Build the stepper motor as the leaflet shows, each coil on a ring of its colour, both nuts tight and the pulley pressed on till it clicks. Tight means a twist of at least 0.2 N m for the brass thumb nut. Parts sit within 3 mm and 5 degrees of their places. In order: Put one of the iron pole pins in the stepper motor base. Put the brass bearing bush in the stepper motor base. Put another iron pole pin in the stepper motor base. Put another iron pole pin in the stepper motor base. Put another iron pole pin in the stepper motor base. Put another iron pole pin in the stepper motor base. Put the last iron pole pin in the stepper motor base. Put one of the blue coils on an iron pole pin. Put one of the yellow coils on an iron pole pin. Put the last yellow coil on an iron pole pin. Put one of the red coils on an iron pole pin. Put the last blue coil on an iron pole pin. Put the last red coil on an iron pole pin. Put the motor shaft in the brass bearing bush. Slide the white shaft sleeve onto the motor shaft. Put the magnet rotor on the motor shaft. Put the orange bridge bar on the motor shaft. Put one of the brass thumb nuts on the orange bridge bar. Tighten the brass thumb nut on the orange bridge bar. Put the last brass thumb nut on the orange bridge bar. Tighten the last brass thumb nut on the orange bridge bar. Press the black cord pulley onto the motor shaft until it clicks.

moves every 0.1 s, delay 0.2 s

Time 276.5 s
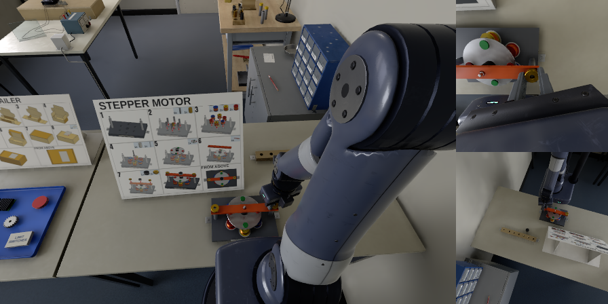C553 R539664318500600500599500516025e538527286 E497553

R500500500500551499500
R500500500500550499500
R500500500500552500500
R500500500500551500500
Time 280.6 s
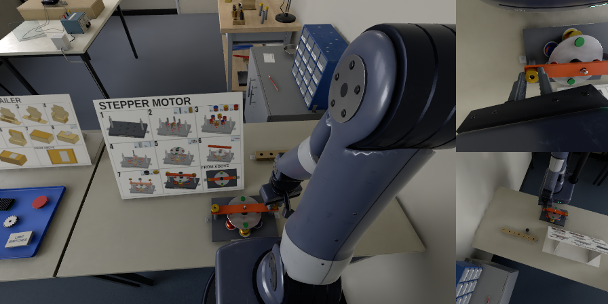C553 R540664318500600500404500473025e538527286 E497553

R501499500500500500500
hold
R500499500
R500491499
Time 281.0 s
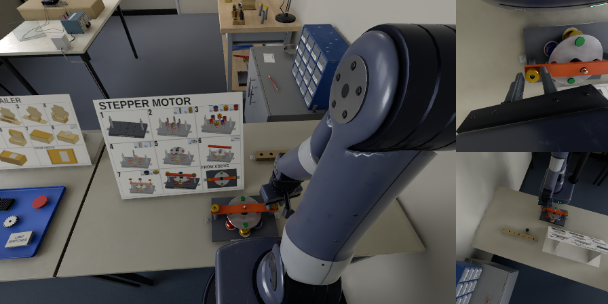C553 R540664318500600500404501473034e538527286 E497553

R501481501
R504475510500498500500
R508476522500496500500
R512492533500495500500
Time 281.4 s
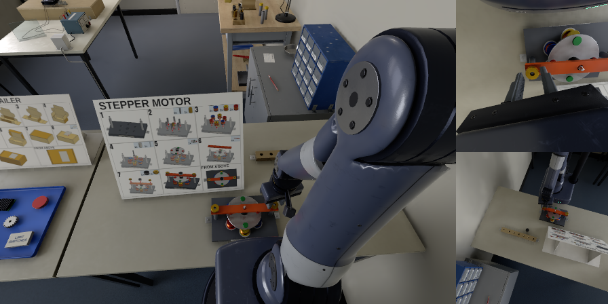C553 R540658319500600500404501472034e537525277 E497553

R515510540500494500512
R517519544499493500500
R517520543500492500500
R516520543501492500500
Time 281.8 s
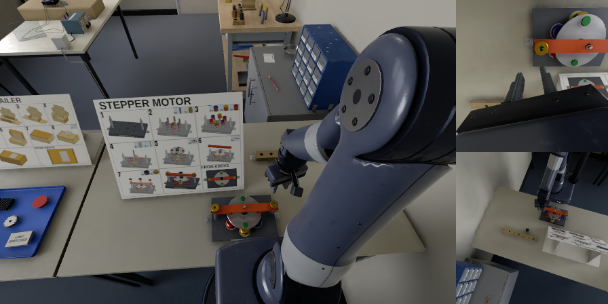C553 R546657334500600500406500465041e540528291 E497553

R516519543501493500500
R516519543500493500500
R516520542500492500500
R514521538501493500500
